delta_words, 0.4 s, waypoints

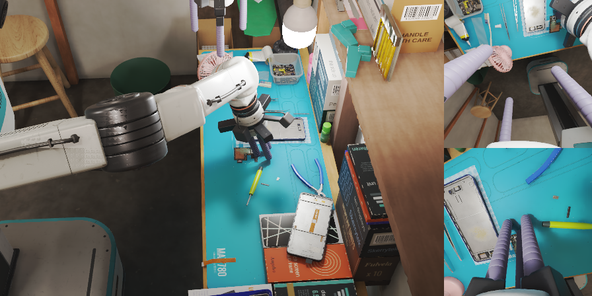R 91 963 843, 31 95 -1, 45 -15 -88, 21. L -16 733 1008, 0 100 0, 4 0 -100, 116. Camera 980, -1 75 66, 100 1 0

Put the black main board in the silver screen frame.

R left 14 down 2 away 2 tipaway 0 L right 1 tipaway 0
